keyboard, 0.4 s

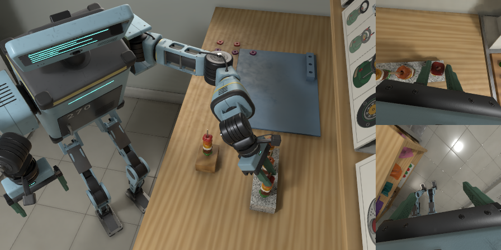R -421 812 453, 0 100 0, -78 0 -62, 110. L 207 902 560, 51 82 -26, -46 0 -89, 33. Base. Camera 1055, -3 76 65, 100 4 0

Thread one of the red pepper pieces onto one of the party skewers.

L> f4 x9
